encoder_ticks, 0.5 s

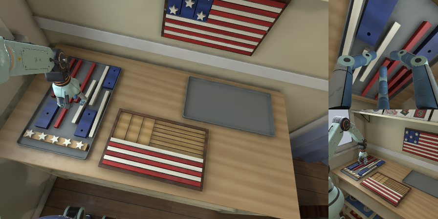R joints -9 40 95 -1 41 -75, 529 89 921, -1 0 -100, 8 100 0, 32, tips 0 -24 147, 21 12 146, -21 12 147. Torso joints 320. Base. Camera 174 -265 1647, 47 -3 -88, 14 -99 10
1940,2506,3125,2034,2518,1194,32,0,-24,147,21,12,146,-21,12,147,320,0,0,2048

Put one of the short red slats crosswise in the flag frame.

1941,2507,3124,2035,2518,1192,31,0,-24,147,20,12,146,-21,12,146,320,1,17,2047
